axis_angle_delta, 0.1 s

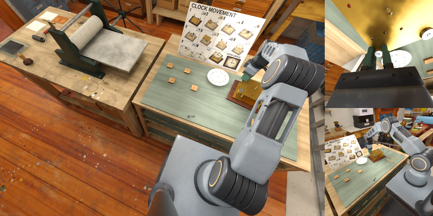R 640 -44 99, 0 0 -100, -90 43 0, 18. Base. Camera -2 191 729, 40 17 -90, 39 -92 0

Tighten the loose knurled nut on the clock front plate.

position: -0.1 0.0 0.0; rotation: 0.00 0.00 -1.00 29.5; gripper: 0.0
base: 0.0 0.0 0.0
